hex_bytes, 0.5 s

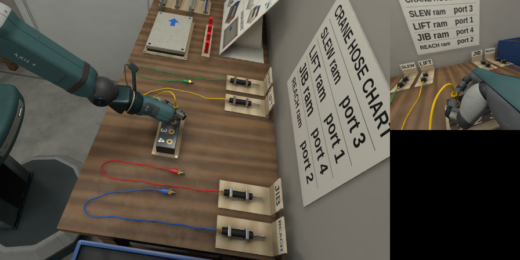R 13 597 475, 49 66 57, 78 -3 -63, 3, tips 19 34 106, 18 58 107, 7 45 63. Camera 653, 10 83 56, 99 -11 0

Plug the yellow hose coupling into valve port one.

7DD7F9812800800800FFF80380D7EF7FC80F812800800800
